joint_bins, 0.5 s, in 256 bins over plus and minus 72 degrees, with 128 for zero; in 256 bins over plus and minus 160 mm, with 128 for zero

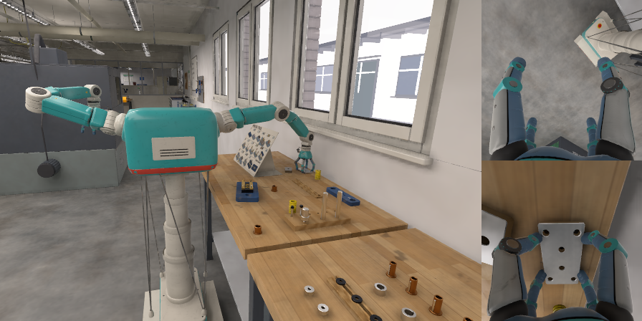R joints 48 102 -121 56 -20 50 -118, 142 -814 13, -1 0 -100, -66 -75 0, 78, tips 0 -46 123, 45 0 123, 0 46 123, -45 0 123. L joints 67 109 -46 129 -63 94 -48, 290 401 278, 0 0 -100, 0 -100 0, 126, tips 0 73 123, 73 0 123, 0 -73 123, -73 0 123. Torso joints 501. Base. Camera -1401 32 529, 93 -25 -26, -26 -97 1

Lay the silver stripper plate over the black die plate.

146 154 139 163 85 130 157 128 128 128 128 128 128 128 128 128 128 128 128 128 128 128 128 128 128 128 128 255 128 128 128 128 128 128 128 128 128 128 128 128 128 128 128 128
